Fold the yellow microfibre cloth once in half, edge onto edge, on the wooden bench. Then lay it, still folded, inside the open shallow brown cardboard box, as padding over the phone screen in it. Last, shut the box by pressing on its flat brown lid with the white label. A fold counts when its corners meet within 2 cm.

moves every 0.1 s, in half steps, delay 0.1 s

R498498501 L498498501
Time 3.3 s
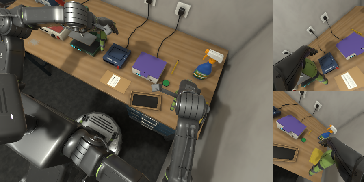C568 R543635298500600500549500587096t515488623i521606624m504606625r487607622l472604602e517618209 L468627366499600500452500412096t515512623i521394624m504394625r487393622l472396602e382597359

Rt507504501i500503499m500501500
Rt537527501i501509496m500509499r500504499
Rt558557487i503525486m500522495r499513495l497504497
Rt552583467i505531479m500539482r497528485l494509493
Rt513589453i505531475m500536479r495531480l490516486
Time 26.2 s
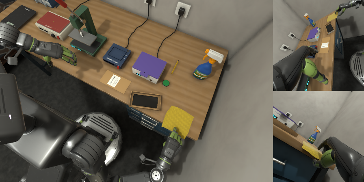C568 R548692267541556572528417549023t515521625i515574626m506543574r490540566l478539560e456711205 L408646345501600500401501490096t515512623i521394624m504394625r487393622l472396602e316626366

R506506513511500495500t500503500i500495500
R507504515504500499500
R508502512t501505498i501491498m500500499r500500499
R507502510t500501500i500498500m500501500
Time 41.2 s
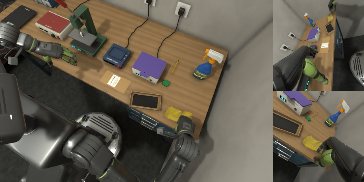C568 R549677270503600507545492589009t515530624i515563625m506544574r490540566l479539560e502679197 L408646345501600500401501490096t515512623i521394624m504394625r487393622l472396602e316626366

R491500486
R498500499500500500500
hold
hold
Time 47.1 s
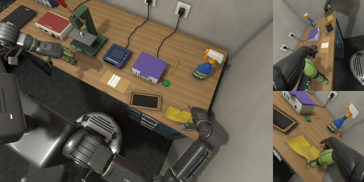C568 R569681284500600500520500598065t524495625i515607623m506544576r490540573l477539568e520659208 L408646345501600500401501490096t515512623i521394624m504394625r487393622l472396602e316626366

R499498502499498498500t494506500i500494502r500501495l502501494
R499498504498492494500t495516501i500488502
R500500508499484490500t496515501
R501504510500478485500t499511500i500487500
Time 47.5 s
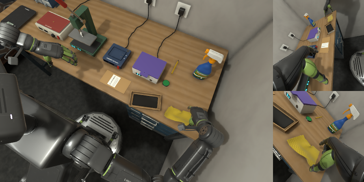C568 R569681284503600500516500599055t516500625i515597626m506543574r490540566l479539560e520659209 L408646345501600500401501490096t515512623i521394624m504394625r487393622l472396602e316626366

R501508510499476484500t500511500i500489500
R501510510498480486500t500513500i500489500
R500512508500488492500t500511500i500488500
R499512504499494496500t500503500i500490500e499498498
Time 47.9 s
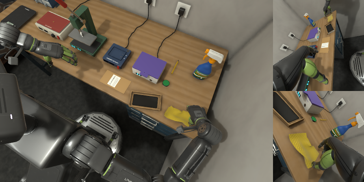C568 R570683286513599500500500600034t515514625i515584626m506543574r490540566l479539560e520658209 L408646345501600500401501490096t515512623i521394624m504394625r487393622l472396602e316626366

R498512501t500502500i500496500e499500498
Rt500501500i500497500e497504497
Rt500507499i500491499m500500499r500500499l500500499
Rt500501500i500498500m500501500r500500499l500499500
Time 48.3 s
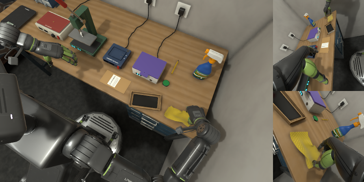C568 R570685286514599500499500600026t515518625i515575626m506543574r490540566l479539559e520658209 L408646345501600500401501490096t515512623i521394624m504394625r487393622l472396602e316626366

Rr500500499
Rt500498500i500504500m500500501r500500501l500500501
Rr500500501
hold
hold
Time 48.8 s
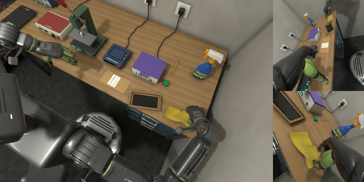C568 R570685286514599500499500600026t515518624i515575625m506543575r490540566l478539560e520658209 L408646345501600500401501490096t515512623i521394624m504394625r487393622l472396602e316626366

R499504502
R499512502
R498514501
R498512501
R498512501
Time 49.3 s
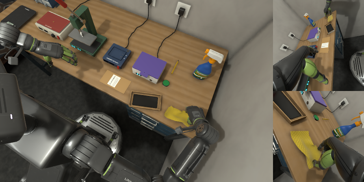C568 R570688286514599500499501600026t515518624i515575625m506543575r490540566l478539560e520659209 L408646345501600500401501490096t515512623i521394624m504394625r487393622l472396602e316626366

R498512501
R498510501
hold
hold
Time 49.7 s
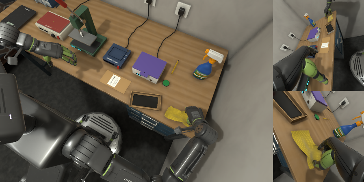C568 R570689286515599500499500600026t514518624i515575625m506543575r490540566l478539560e519660208 L407646345501600500401501490096t515512623i521394624m504394625r487393622l472396602e316626366

R499508498t501506500i500495500
R501506496t501512500i500489500
R501506496t501508500i500491500
R501506496t502515497i502487497m500500498r500500498l501500498
R499506496t504528491i504475491m500500497r500500497l501500497
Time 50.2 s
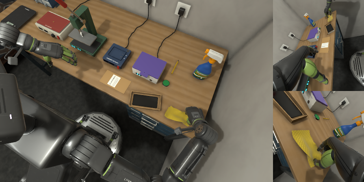C568 R570689286514599500499501600015t514525624i515567625m506543575r490540566l478539560e519661208 L408646345501600500401501490096t515512623i521394624m504394625r487393622l472396602e316626366

R499506496t505537485i506467485m500500497
Rt504528488i504475488m500500497r500500497l501500497
R499500496m500500497r500500497
R501500496t503520491i504481491m500500497l501500498
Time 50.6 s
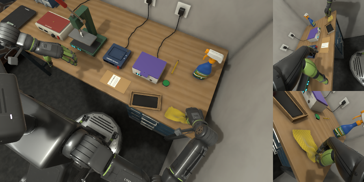C568 R570689285514599500499500600000t515540621i517554622m506543571r490540563l479539557e519662208 L408646345501600500401501490096t515512623i521394624m504394625r487393622l472396602e316626366

R501500496t502516494i502485494m500500497r500500497l500500498
R499500496t502510497i502490497m500500497l500500498
R499502496t501506499i501493499m500500497r500500497l500500498
Rt501503500i501496500m500500497r500501497l500501498
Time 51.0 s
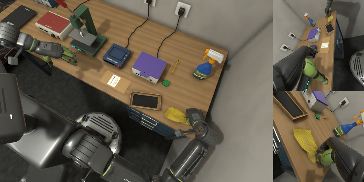C568 R570689284514599500499500600000t515540621i516555623m507544568r490540560l479539554e518662208 L408646345501600500401501490096t515512623i521394624m504394625r487393622l472396602e316626366

Rt500501500i500498500m500500497l500501498
Rt500500501i500499500m500501498
Rt500499501i499501501m500501500r499502500l500501500
Rt500498501m500500502r500501502l500500502
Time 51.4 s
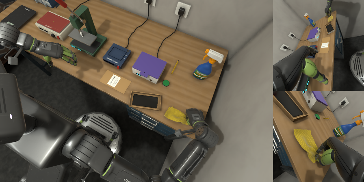C568 R570689284514599500499500600000t515539623i516556624m507544564r490541557l478541552e518663208 L408646345501600500401501490096t515512623i521394624m504394625r487393622l472396602e316626366

Ri499501501m500500504r500500503l500500503
R500504500m500499504r500499503
Rm500500504r500499503l501499503
Rt501498501i500502500l500500502
Rt500493502i499506501m500500502r500500502
